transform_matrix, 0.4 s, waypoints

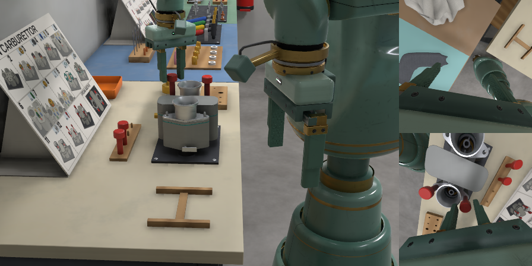R 391 -175 153, 0 0 -100, 95 31 0, 36. L 335 430 222, 0 0 -100, 0 -100 0, 110. Base. Camera 590 1008 529, -20 -89 -40, -98 22 -1
right matrix: -0.310 0.951 0.000 0.391 0.951 0.310 0.000 -0.175 0.000 0.000 -1.000 0.153; gripper: 0.036
left matrix: 1.000 0.000 -0.001 0.335 0.000 -1.000 -0.001 0.430 -0.001 0.001 -1.000 0.222; gripper: 0.110
base: 0.000 0.000 0.000

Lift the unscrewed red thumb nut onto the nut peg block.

right matrix: 0.510 0.860 0.000 0.390 0.860 -0.510 0.000 -0.174 0.000 0.000 -1.000 0.154
left matrix: 1.000 0.000 0.000 0.335 0.000 -1.000 -0.001 0.430 0.000 0.001 -1.000 0.222
